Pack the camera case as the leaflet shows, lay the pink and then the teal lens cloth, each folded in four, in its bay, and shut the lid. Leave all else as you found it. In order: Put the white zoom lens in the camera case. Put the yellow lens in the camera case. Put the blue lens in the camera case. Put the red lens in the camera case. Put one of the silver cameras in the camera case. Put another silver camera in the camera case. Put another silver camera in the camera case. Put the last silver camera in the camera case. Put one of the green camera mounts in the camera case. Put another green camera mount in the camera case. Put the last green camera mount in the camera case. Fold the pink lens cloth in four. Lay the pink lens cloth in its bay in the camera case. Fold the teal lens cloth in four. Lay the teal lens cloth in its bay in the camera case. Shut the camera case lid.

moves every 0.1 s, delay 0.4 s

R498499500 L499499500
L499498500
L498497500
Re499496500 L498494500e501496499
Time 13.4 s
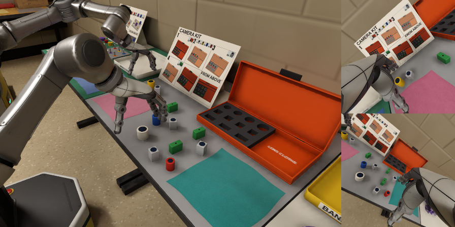C534 R477591380500600500585500552104t509490633i525612635m507613635r489613631e408583304 L466611509500600501415500447103t509510633i525388635m506387635r489387631e377551552

R499499501e498495499 L498491501e501493499
Re498494499 L499488501e502490499
Re497494499 L499487500e502489499
Re496492498 L499485500e502486499
Re496492498 L498483500e501485499
R498499500e496491498 L498480500e501483499
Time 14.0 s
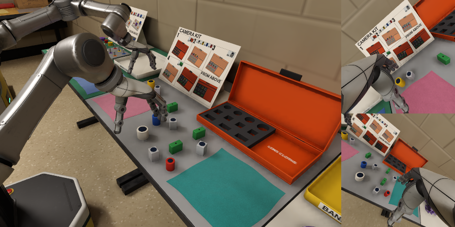C534 R477591380500600500585500552104t509490633i525612635m507613635r489613631e408582304 L466609509500600501415500447103t509510633i525388635m506387635r489387631e377549552

R498500500e495491498 L499479500e501482499
Re495490499 L499478500e502481499
Re495489499 L499478500e502480499
Re495488499 L498477501e501478499
Re495488499 L498477501e501479499
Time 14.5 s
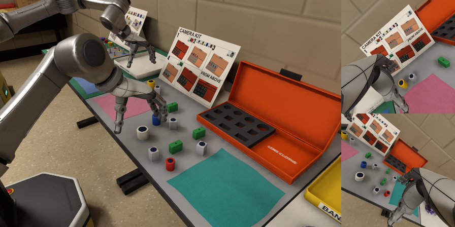C534 R477591380500600500585500552104t509490633i525612635m507613635r489613631e406579303 L466601509500600501415500447103t509510633i525388635m506387635r489387631e377541552

Re495488499 L498476500e501479499
Re495488499 L499477500e502480499
Re495487500 L499478500e502480499
Re496488500 L499479500e502480499
Re497489500 L498480500e501481499
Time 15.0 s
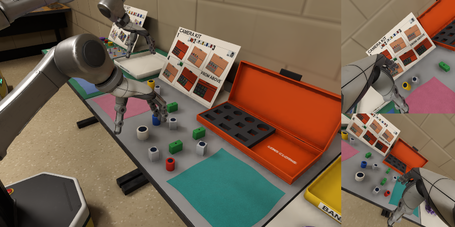C534 R477591380500600500585500552104t509490633i525612635m507613635r489613631e403573303 L466589509500600501415500447103t509510633i525388635m506387635r489387631e377529552

R498498500e497491500 L498482501e501484499
Re498492501 L498484501e501486499
Re498493501 L499486500e502488499
L499489500e502490498
L499491500
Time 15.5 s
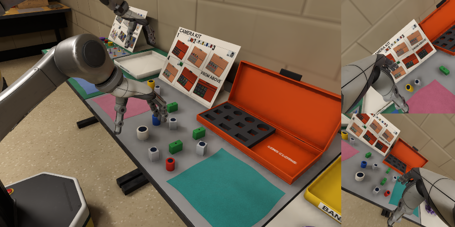C534 R477591380500600500585500552104t509490633i525612635m507613635r489613631e399566302 L466578509500600501415500447103t509510633i525388635m506387635r489387631e377516552

R499498500e501496500 L498493501e501497499
hold
hold
hold
hold
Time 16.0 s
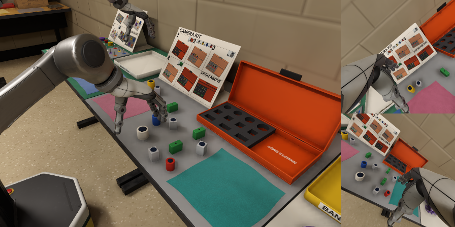C534 R477591380500600500585500552104t509490633i525612635m507613635r489613631e398564302 L466572509500600501415500447103t509510633i525388635m506387635r489387631e377511552

B500499500
B502492500
B506481500
L501499498 B510469500
B513458501
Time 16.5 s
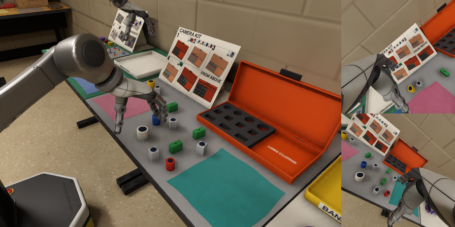C534 R477591380500600500585500552104t509490633i525612635m507613635r489613631e398563302 L466571509500600501415500447103t509510633i525388635m506387635r489387631e377511552

B516450501
B517444501
B518442500
B518442500
B517444500
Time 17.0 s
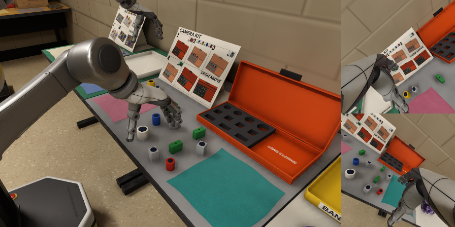C534 R491591368500600500585500552104t509490633i525612635m507613635r489613631e412563290 L480571497500600501415500447103t509510633i525388635m506387635r489387631e391511540

R498498502 B515449501
B513457501
B510467500
B507479500
B503491500
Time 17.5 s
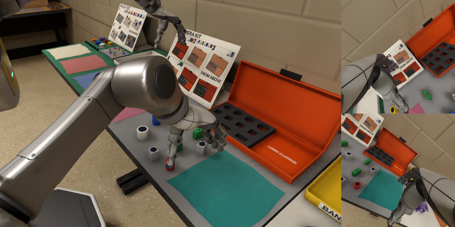C534 R512591349500600500585500552104t509490633i525612635m507613635r489613631e431563273 L501571479500600501415500447103t509510633i525388635m506387635r489387631e409511523

hold
hold
hold
hold
hold
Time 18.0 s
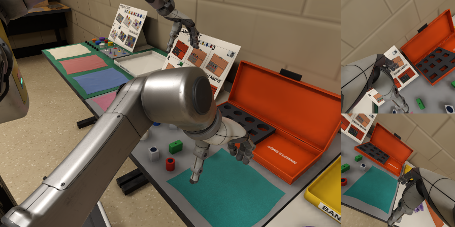C534 R522591341500600500585500552104t509490633i525612635m507613635r489613631e443563263 L511571470500600501415500447103t509510633i525388635m506387635r489387631e420511514

hold
hold
hold
Rr500498500
Rr499479500
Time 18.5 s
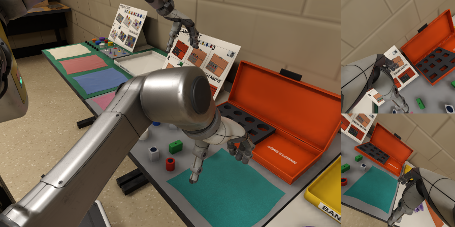C534 R522591341500600500585500552104t509490633i525612635m507613635r489613631e443563263 L510571470500600501415500447103t509510633i525388635m506387635r489387631e421511513

Ri501500500r499445485
Rr500438458
Rr501459444
Rr502487459
Rr501499482
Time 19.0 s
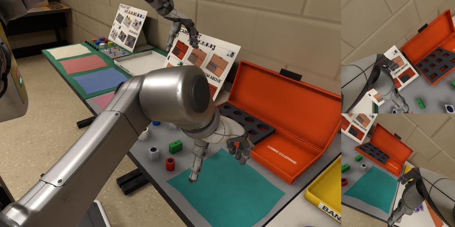C534 R522591341500600500585500552104t509490633i525612635m507613635r488597632e443563263 L510571471500600501415500447103t509510633i525388635m506387635r489387631e421511513

R499499500
Rt501504501i500498501m500498500
R497500503500499500500t501507501i500494501m500495500 L495500503
R495500507500497500500t501509500i500491500m500492500 L490500507
R493501512500495500500t502510500i500492499m500490500 L484501513
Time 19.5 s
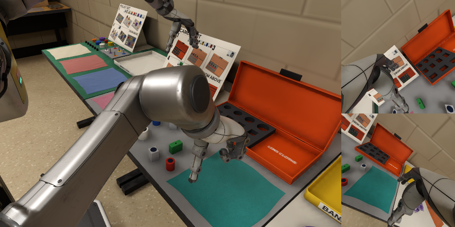C534 R522591341500600500585500552104t509490633i526612635m507613635r489543572e443563263 L510571471500600501415500447103t509510633i525388635m506387635r489387631e421511513

R491503515500493500500t502510500m500489500 L478502518
R488505520500490500500t501505500i500495499m500489500 L472503523
R486506525500488500500t501505500i500495500m500495500 L468503526
R483507529500487499500i500494500m500496500 L464504529
R482508531500486500500t500505500i500497500r500500499 L462504532
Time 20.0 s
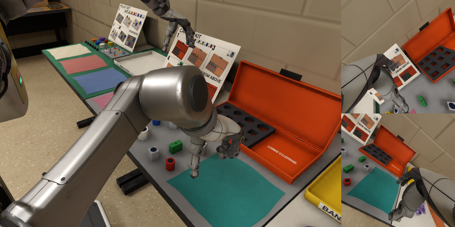C534 R520592345500600500582500557083t511502634i526601636m506602635r489543572e444563264 L506572474500600501415500447103t509510633i525388635m506387635r489387631e418511516

R481508533501485500500t501516499i500492500m500491499r500500497 L461504533
R482508534501485500500t500501500i500498500m500499500r500500499 L460504533
R482508533501485500500t499496500i500501500r500500501 L459504532
R483509532501485500500i500503500 L460503532
R483509531501485500500 L461504532
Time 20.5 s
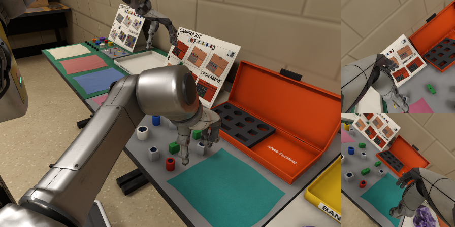C534 R512596359500600499567501574067t512510634i526594635m506593635r489543571e449562266 L488574489501600501415501447103t509510633i525388635m506387635r489387631e402511530

R482509532501485500500 L462504532
R482508533500485500500 L461504531
R482508534500485500500 L460503530
R482507533501484500500e523519526 L460504530
R481507533501484500500e521522526 L460504530
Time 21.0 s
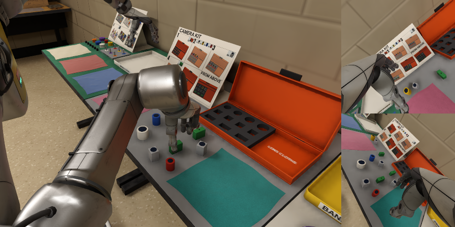C534 R503601376500600500544500590067t512510634i526593635m506592635r489543571e458562271 L468577506500600501415501447103t509510633i525388635m506387635r489387631e378511542

R481507532501485500500e520522528 L459503531
R481508532501485500500 L460503531
R481509531501485500500 L461503531
R481510531500485501500 L461504530
R480512532500485501500 L461504530
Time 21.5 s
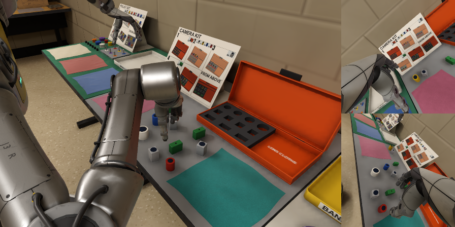C534 R494606393500600499517500598067t512509634i526593635m506592635r489544571e470570283 L448579522500600501415501447103t509510633i525388635m506387635r489387631e351512546

R479513533501486500500 L461506531
R478515533501486500500 L462506532
R478516532500487500500 L462505531
R479516529500489500500 L464503530
R481514524501490500500 L466503527
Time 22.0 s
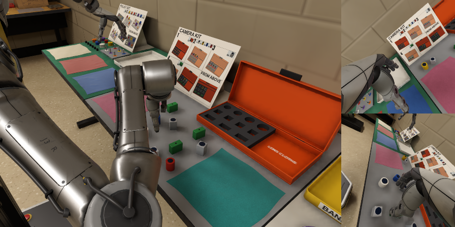C534 R484612410500600499490500599067t512509634i526593635m506592635r489544571e480580299 L427582538500600501415500447103t509510633i525388635m506387635r489387631e324512542

R484511518501492500500 L471502523500500500500
R488509514501494500500 L477501518
R492506510501495500500 L484500513
R495503506 L489501508
R498501502500499500500
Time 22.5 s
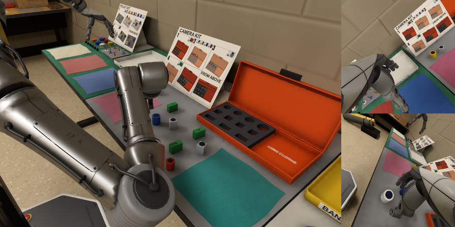C534 R474620425500600500469500595067t512509634i526593635m506592635r489544571e484590316 L409584554500600501415500447103t509510633i525388635m506387635r489387631e305510534

L498499499
hold
hold
R500499499
hold
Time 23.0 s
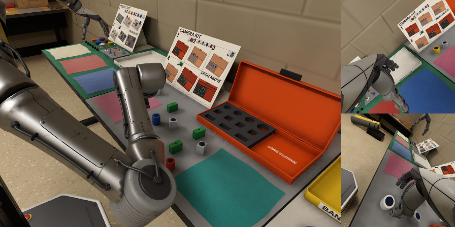C534 R471623430500600500463500593067t512509634i526593635m506592635r489544571e485593323 L402585560500600501415500447103t509510633i525388635m506387635r489387631e300508530

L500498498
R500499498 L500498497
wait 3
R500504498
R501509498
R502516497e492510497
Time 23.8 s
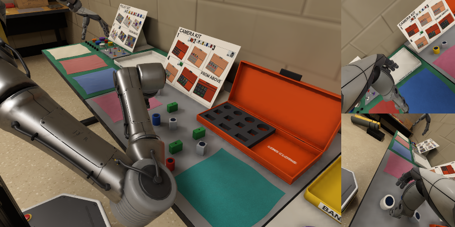C534 R471623429500600500463500593067t512509634i526593635m506592635r489544571e485593322 L402585559500600501415500447103t509510633i525388635m506387635r489387631e300508530

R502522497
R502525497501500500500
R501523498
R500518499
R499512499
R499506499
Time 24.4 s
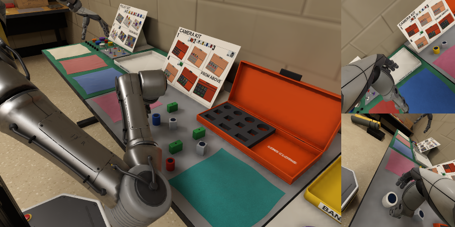C534 R472629429500600500463500593067t512509634i526593635m506592635r489544571e482596321 L402585559500600501415500447103t509510633i525388635m506387635r489387631e300508530

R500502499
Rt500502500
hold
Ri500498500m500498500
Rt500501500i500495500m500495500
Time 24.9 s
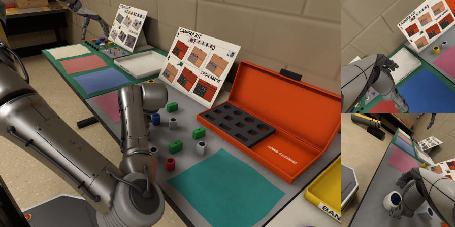C534 R472638428500600500463500593069t512508634i526593635m506592635r489544571e479599320 L402585559500600501415500447103t509510633i525388635m506387635r489387631e300508530

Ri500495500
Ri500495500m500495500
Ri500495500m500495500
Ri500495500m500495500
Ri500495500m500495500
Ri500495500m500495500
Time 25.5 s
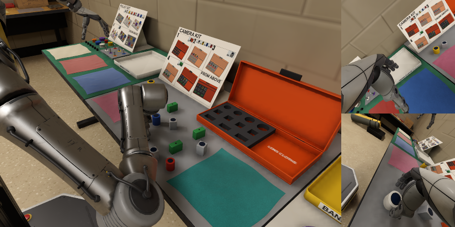C534 R472638428500600500463500593065t512507634i526588635m506588635r489544571e479599320 L402585559500600501415500447103t509510633i525388635m506387635r489387631e300508530

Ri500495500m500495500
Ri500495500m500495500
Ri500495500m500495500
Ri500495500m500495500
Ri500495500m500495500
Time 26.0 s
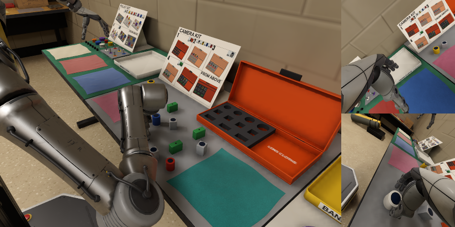C534 R472638429500600500463500593056t512508634i526581635m506580635r489544571e479599320 L402585559500600501415500447103t509510633i525388635m506387635r489387631e300508530

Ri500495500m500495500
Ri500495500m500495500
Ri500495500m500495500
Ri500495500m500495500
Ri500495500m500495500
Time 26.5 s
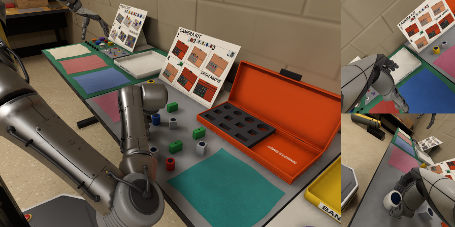C534 R472638429500600500463500593047t512508634i526572635m506571635r489544571e479599320 L402585559500600501415500447103t509510633i525388635m506387635r489387631e300508530

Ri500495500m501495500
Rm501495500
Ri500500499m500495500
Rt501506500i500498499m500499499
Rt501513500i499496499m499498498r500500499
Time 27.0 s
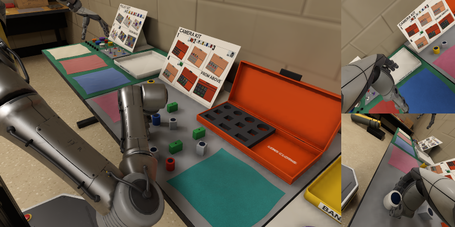C534 R472638429500600500463500593040t512508634i526565636m506564635r489544571e479599320 L402585559500600501415500447103t509510633i525388635m506387635r489387631e300508530

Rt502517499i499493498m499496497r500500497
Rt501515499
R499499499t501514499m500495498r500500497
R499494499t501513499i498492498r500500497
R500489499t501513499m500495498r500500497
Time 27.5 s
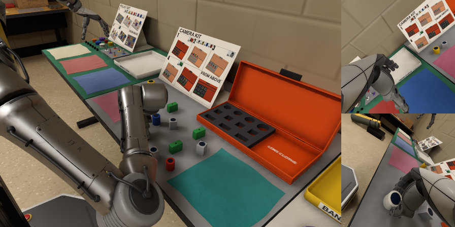C534 R472638429500600500463500593036t512510634i526563636m507561635r489544571e479599320 L402585559500600501415500447103t509510633i525388635m506387635r489387631e300508530

R500481499t500514499i498491497r500500497
R501473499t500513499r500501497
R506465500500502500500t500515499i498490496m500494497r500501497
R514462501500505500500t501517498r500501497
R527469500499511500500t501517498m500494497
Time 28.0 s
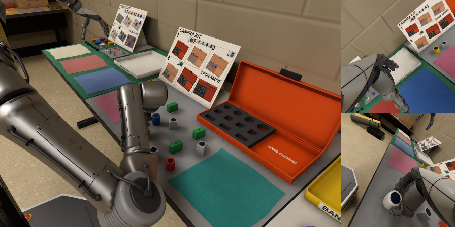C534 R472635429500600500464500593035t512511634i526564636m507561635r489544566e480599320 L402585559500600501415500447103t509510633i525388635m506387635r489387631e300508530

R538479501499515501500t500517499r500501498
R545488501500517500500t500517499i497490497
R547493500500517500500t500517499m499494498r500502499e502498501
R547495499500518499500t500517499
R547495498500518499500t500517498i498489496
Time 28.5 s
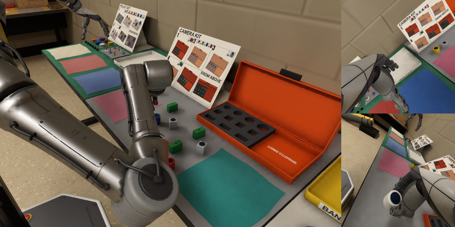C534 R480619429500600500474500597035t512511634i526563636m507560635r489545561e486591321 L402585559500600501415500447103t509510633i525388635m506387635r489387631e300508530

R546496498500518499500t500517498
R545496499500518499500t500517498
R545496500500518499500t500517498
R545495501500518499500t500517498
R546495502501518499500t500517498
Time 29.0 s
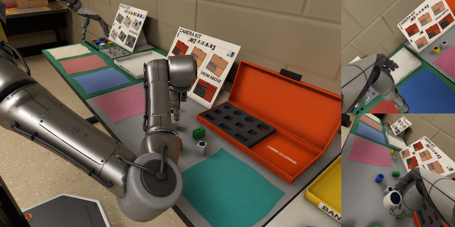C534 R505616430499600500506500600035t512511634i526563636m506560635r489547560e488588322 L402585559500600501415500447103t509510633i525388635m506387635r489387631e300508530

R547496502500518498500t500517498
R547496500500518498500t499517499
R547496499500518499500t499517499
R547495500500518499500t499517499
R547495500500517499500t499518498
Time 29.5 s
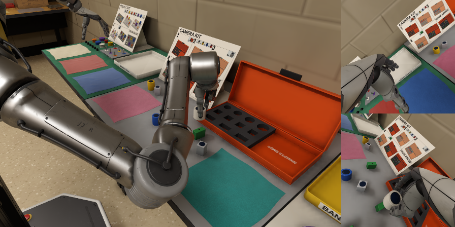C534 R532614431499600500540500591035t512511634i526563636m506560635r489547560e491586329 L402585559500600501415500447103t509510633i525388635m506387635r489387631e300508530

R548496502500516498500t499518498
R548497502500516498500t499518498m500495498
R548499504500514498500t499517499
R548499504500511498500t499517499
R545498507500508498500t499517499
